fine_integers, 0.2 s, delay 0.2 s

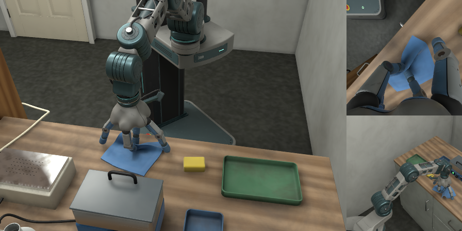R 475 -494 826, 0 1 -100, 71 -71 0, 1, tips 0 -10 158, 97 0 156, 0 10 158, -97 0 156. Camera 1119 -778 1508, -64 42 -64, 56 83 -1
47525,-49416,82640,-28976,-12019,-36,83,0,-953,15813,9732,0,15579,0,1031,15835,-9727,0,15582

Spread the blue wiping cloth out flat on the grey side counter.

47944,-49708,81972,-28990,-12033,-42,0,0,1246,14388,9765,0,15585,0,-2167,13593,-9761,0,15587
